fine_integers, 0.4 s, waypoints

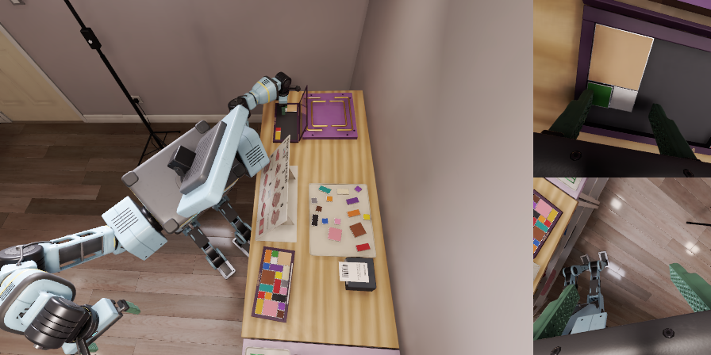R 358 -398 530, 0 0 -100, 0 -100 0, 110. L -202 743 28, 0 0 -100, 68 -73 0, 68. Base. Camera 690 -109 1310, -41 30 -86, 69 72 -7
35821,-39810,52996,31414,7,0,11000,-20184,74311,2797,-29189,-11526,-7,6844,0,0,0

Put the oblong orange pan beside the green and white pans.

35821,-39811,52995,31414,7,-1,11000,-11339,70135,12337,-29576,-10686,-25,6844,-5,5,1
